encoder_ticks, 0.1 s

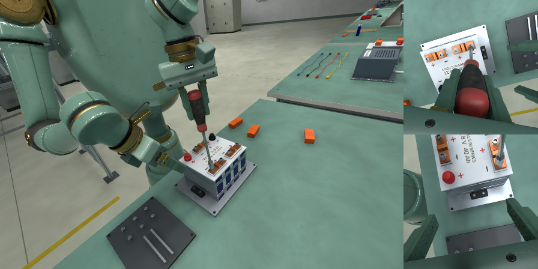R joints 5 19 -8 114 96 -128 -18, 346 -170 200, 1 50 -86, 100 -1 0, 94. L joints 107 -8 -121 85 -93 70 -143, 397 -79 309, 8 0 -100, -50 -87 -4, 29. Torso joints 522. Base. Camera 680 -335 504, -61 55 -57, 73 66 -15
2107,2268,1955,3343,3145,596,1838,94,3266,1952,676,3019,985,2845,424,29,522,0,0,2048

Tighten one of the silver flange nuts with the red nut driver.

2107,2268,1955,3343,3145,596,1838,94,3263,1953,681,3019,978,2850,722,20,522,0,0,2048
